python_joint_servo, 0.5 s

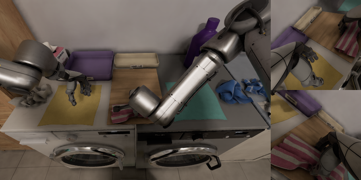R joints 96 32 -118 135 32 -77 136, 477 5 26, 0 0 -100, 100 10 0, 52, tips 13 18 134, 25 86 135, 6 87 135, -11 86 132. L joints 117 77 -139 142 57 -34 78, 473 231 112, -29 0 -96, -90 34 28, 59, tips 12 -13 135, 25 -88 136, 6 -89 135, -11 -89 131. Torso joints 706. Base. Head 0 49. Camera 133 2 552, 66 0 -75, 0 -100 0
right.servo_j([1.677, 0.564, -2.059, 2.359, 0.554, -1.343, 2.369])
right.gripper.move(0.052)
right.move_thumb(0.013, 0.018, 0.134)
right.move_index(0.025, 0.086, 0.135)
right.move_middle(0.006, 0.087, 0.135)
right.move_ring(-0.011, 0.086, 0.132)
left.servo_j([2.049, 1.341, -2.424, 2.473, 0.987, -0.595, 1.368])
left.gripper.move(0.059)
left.move_thumb(0.012, -0.013, 0.135)
left.move_index(0.025, -0.088, 0.136)
left.move_middle(0.006, -0.089, 0.135)
left.move_ring(-0.011, -0.089, 0.131)
torso.move(0.706)
base.move(0.000, 0.000, 0.000)
head.move(0.000, 0.851)

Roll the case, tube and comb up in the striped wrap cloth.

right.servo_j([1.673, 0.563, -2.061, 2.356, 0.551, -1.342, 2.369])
right.gripper.move(0.020)
right.move_thumb(0.015, 0.039, 0.131)
right.move_index(0.024, 0.071, 0.134)
right.move_middle(0.006, 0.077, 0.135)
right.move_ring(-0.011, 0.080, 0.131)
left.servo_j([2.050, 1.339, -2.424, 2.470, 0.991, -0.593, 1.365])
left.move_thumb(0.012, -0.013, 0.134)
left.move_index(0.025, -0.089, 0.136)
